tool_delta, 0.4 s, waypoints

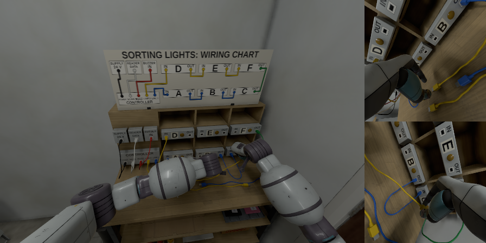R 359 568 592, 50 82 28, -43 -4 90, 3, tips 21 40 153, 24 72 155, 9 56 79. L 22 638 522, -43 90 -4, 19 5 -98, 14, tips 21 -34 153, 23 -82 155, 9 -55 93. Base. Head 0 29. Camera 695, 0 48 88, 100 0 0

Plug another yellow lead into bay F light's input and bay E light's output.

R500500500500500500497t501506499i501495498m500500500 L526504529502500505501t500500500i500500500m500500500 B500500500
